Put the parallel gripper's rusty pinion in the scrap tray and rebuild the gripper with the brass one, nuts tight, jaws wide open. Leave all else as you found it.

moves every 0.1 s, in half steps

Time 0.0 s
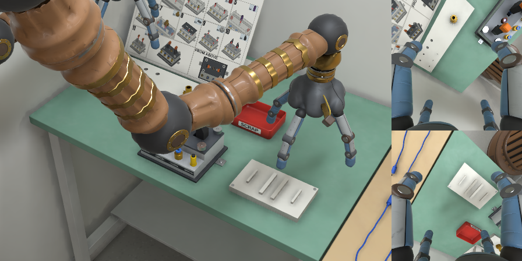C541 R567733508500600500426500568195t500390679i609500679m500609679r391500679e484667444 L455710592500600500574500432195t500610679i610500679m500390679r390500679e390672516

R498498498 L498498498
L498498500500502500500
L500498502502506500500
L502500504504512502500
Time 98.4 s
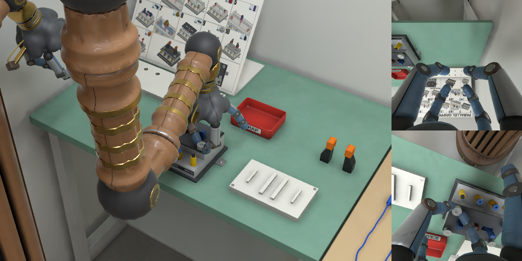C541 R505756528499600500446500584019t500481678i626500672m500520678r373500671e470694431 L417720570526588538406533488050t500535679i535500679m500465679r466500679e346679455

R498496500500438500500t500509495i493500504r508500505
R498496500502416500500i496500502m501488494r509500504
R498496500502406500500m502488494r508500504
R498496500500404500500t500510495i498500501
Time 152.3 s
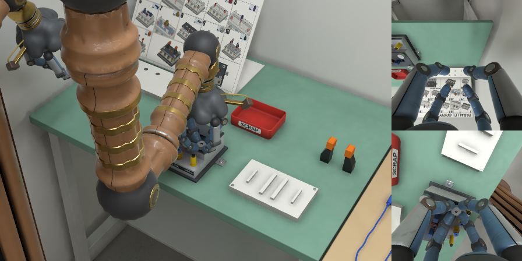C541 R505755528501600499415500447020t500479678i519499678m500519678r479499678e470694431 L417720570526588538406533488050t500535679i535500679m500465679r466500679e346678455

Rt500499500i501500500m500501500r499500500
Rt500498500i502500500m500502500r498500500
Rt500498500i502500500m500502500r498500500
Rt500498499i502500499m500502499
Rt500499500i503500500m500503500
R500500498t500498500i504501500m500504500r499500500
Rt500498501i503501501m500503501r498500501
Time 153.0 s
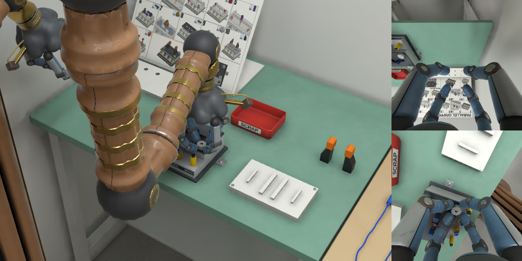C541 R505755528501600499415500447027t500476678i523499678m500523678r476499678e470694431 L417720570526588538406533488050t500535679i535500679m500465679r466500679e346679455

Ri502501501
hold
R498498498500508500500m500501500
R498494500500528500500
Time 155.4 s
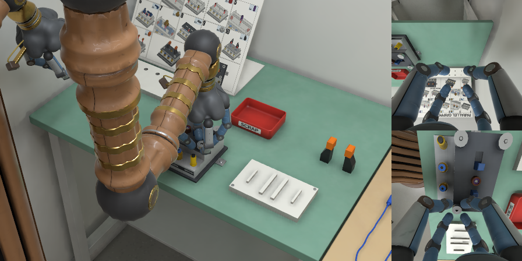C541 R505754528500600501599500515031t500475679i525500679m500526679r475499679e469695430 L417720570526588538406533488050t500535679i535500679m500465679r466500679e346679455

R498500498500592500500
R498498500500590500500
R500498500502590500500
R500498498502590500500
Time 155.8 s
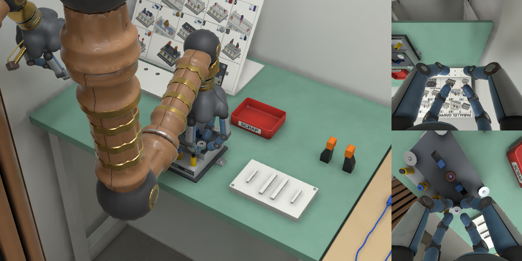C541 R505754528501600501585500447031t500475679i525500679m500526679r475499679e470695431 L417720570526588538406533488050t500535679i535500679m500465679r466500679e346679455

R500500498500590500500
R500498498500590500500
R500498498500592500500
R498498498500592500500
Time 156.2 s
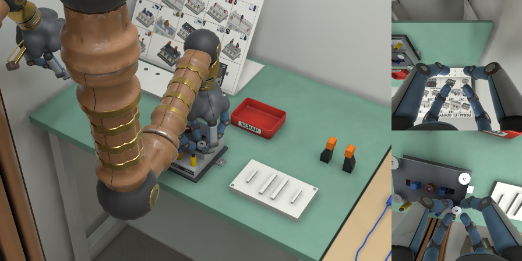C541 R505754528501600500531500405031t500475679i525500679m500526679r475499679e470694431 L417720570526588538406533488050t500535679i535500679m500465679r466500679e346679455

R498500498502582500500
R500500498502566500500
R500498498500544500500
R500498500500520500500
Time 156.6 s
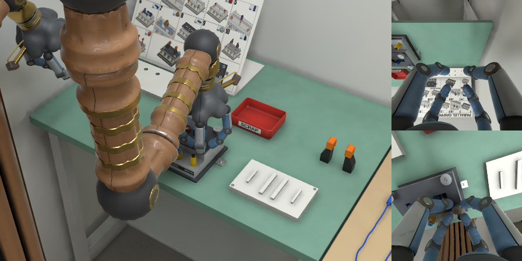C541 R505754528501600500490500401031t500475679i525500679m500526679r475499679e470695431 L417720570526588538406533488050t500535679i535500679m500465679r466500679e346679455

hold
hold
R498502498t500502500i498500500m500498500r503501500
R498504498t500504500i495500500m500495500r505501500
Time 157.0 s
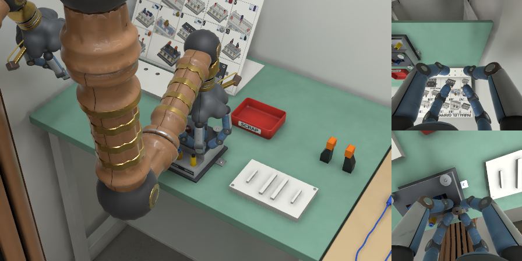C541 R505755529500600500488500401029t500476679i525500679m500525679r476500679e470694431 L417720570526588538406533488050t500535679i535500679m500465679r466500679e346679455

Rt500504500i495500500r506500500
Rt500504500i494500500m500495500r505500500
R500500498t500501500i498500499m500499499r502500499
Rt500502499i495500497m500495497r506500497
Rt500506496i489500493m500488493r512500493
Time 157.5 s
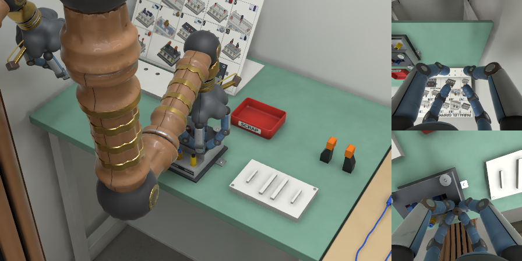C541 R505755528501600500488500401022t500479679i520500679m500521679r480500679e470695431 L417720570526588538406533488050t500535679i535500679m500465679r466500679e346679455

R498500498500496500500t500510494i483500490m500483491r518500490
R498498498500480500500i484500491r517500490
R500498498500458498500
R498498498500434498500r516502491
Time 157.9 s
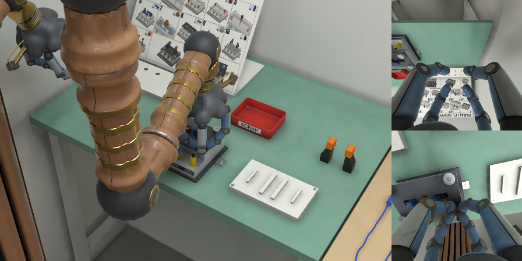C541 R505755528501600500504500400018t500481677i519501678m499519677r482499678e469695430 L417720570526588538406533488050t500535679i535500679m500465679r466500679e346679455

R498498498500416500500
R498498498500410500500i485499491
R498498498500408500500
R498498498500408500500
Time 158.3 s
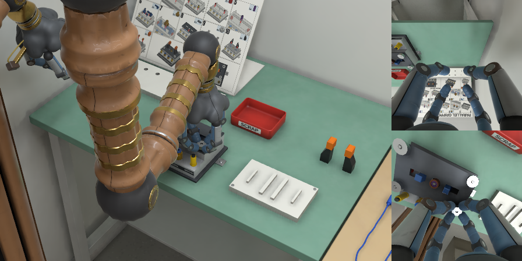C541 R505755528501600501558500419018t500481677i519501678m500519677r482499678e469695430 L417720570526588538406533488050t500535679i535500679m500465679r466500679e346679455

R498496498500410500500
R498496498500410500500
R498498498500408500500i485498492m501485492r516503491
R498496498500408500500
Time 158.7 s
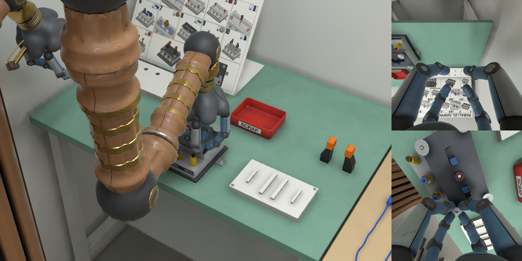C541 R504755528500600501597500475018t500481677i519500677m500519677r482499678e469695430 L417720570526588538406533488050t500535679i535500679m500465679r466500679e346678455

R500498498500410500500
R500500500500410500500
R500500500500408500500
R498498500500408500500
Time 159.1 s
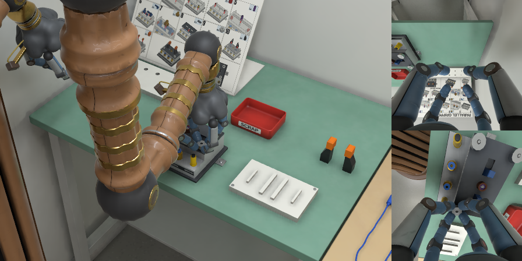C541 R505755528500600501586500552018t500481677i519499678m501519677r482500678e469695430 L417720570526588538406533488050t500535679i535500679m500465679r466500679e346679455

R498498498500410500500
R498498498500410498500
R498498498500408498500m498485492
R500498498500406500500
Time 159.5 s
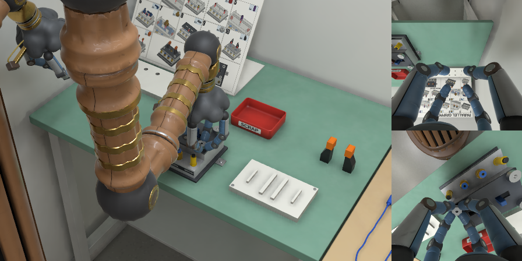C541 R505755528500600501532499595018t500481677i519499678m501519677r482500678e469695430 L417720570526588538406533488050t500535679i535500679m500465679r466500679e346679455

R500498500500406500500
R500498500500408500500
R500500498498408500500
R500500498498406500500
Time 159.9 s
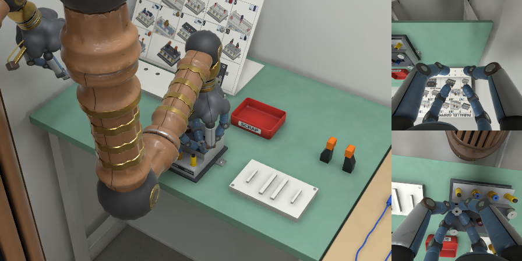C541 R505755528499600500470500595018t500481677i519499678m500519677r482500678e470694431 L417720569526588538406533488050t500535679i535500679m500465679r466500679e346679455

R498498498500406500500
R498498498500406500500
R498498498500404498500
R498498498500404498500
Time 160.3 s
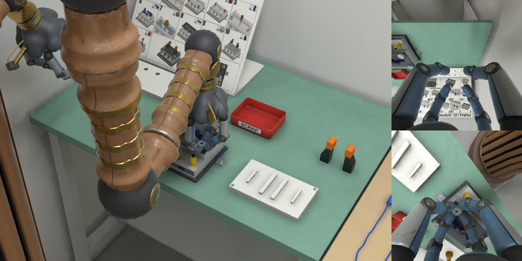C541 R505755528500600499414500552018t500481677i519499678m500519677r482500678e470694431 L417720570526588538406533488050t500535679i535500679m500465679r466500679e346679455

R498498498500406500500
R500498498500408500500
R500500496500410500500
R498500496500422500500t500508496i485501492r516501491
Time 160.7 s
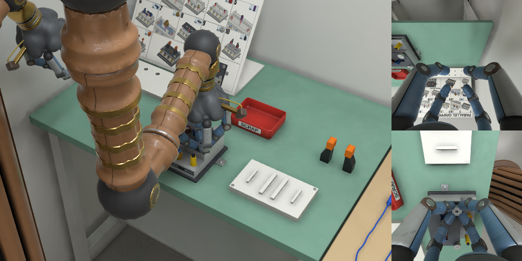C541 R505755528500600499402500482018t500481677i519499678m500519677r482500678e470694431 L417720570526588538406533488050t500535679i535500679m500465679r466500679e346679455

R498498498500440500500
R500496498500466500500
R500494498
R500494498
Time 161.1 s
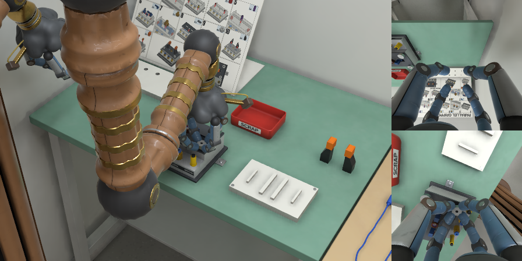C541 R505755528500600499415500447018t500481677i519500678m500519677r482499678e470694431 L417720570526588538406533488050t500535679i535500679m500465679r466500679e346679455

hold
hold
hold
Ri485499492
hold
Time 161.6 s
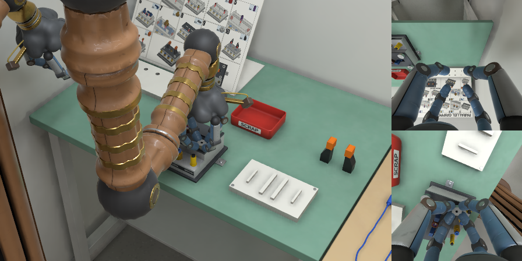C541 R505754528500600499415500447018t500481677i519500678m500519677r482499678e470694431 L417720570526588538406533488050t500535679i535500679m500465679r466500679e346679455

hold
R498494498
R498490500
R498488500
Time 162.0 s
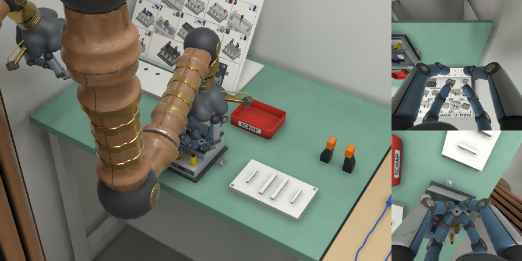C541 R505753528500600499415500448018t500481677i519500678m500519677r482499678e470694431 L417720570526588538406533488050t500535679i535500679m500465679r466500679e346679455

R500488498
R500488498
R498486498
R500482498
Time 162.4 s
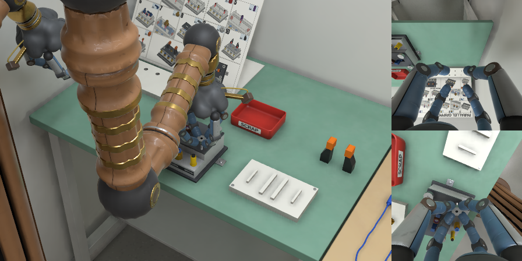C541 R504750528500600499415500448018t500481677i519500678m500519677r482499678e470694431 L417720570526588538406533488050t500535679i535500679m500465679r466500679e346679455

R506480501500502500500
R527484511500510502500
R550490519500518502500
R568494524500524500500
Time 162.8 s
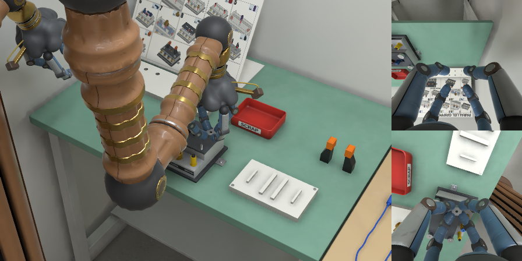C541 R512748531500600499410499456018t500481677i519500678m500519677r482499678e473694436 L417720570526588538406533488050t500535679i535500679m500465679r466500679e346679455

R576496525500526500500
R580498525500528500500i485499492m500485492r516503491
R580500525502528498500
R578512523502524498500
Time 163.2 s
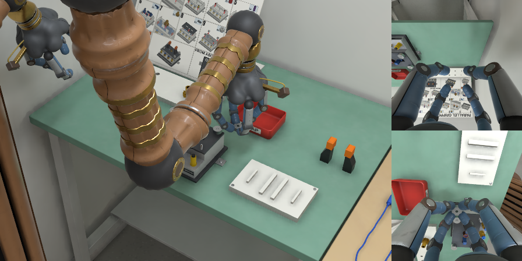C541 R530748538499600500403499476018t500481677i519499678m500519677r482500678e481691446 L417720570526588538406533488050t500535679i535500679m500465679r466500679e346678455

R572528523500516498500
R560548520500508498500
R547562514
R526566506
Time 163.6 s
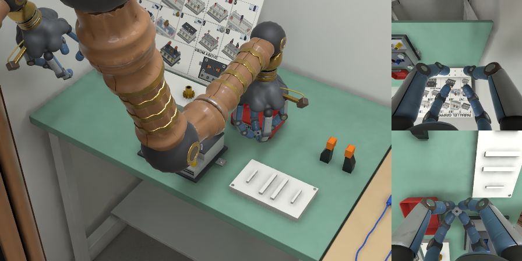C541 R543760542499600499402499481018t500481677i519499678m500519677r482500678e488688454 L417720570526588538406533488050t500535679i535500679m500465679r466500679e345678455

R506562501
R496546498
R496528498
R498512498
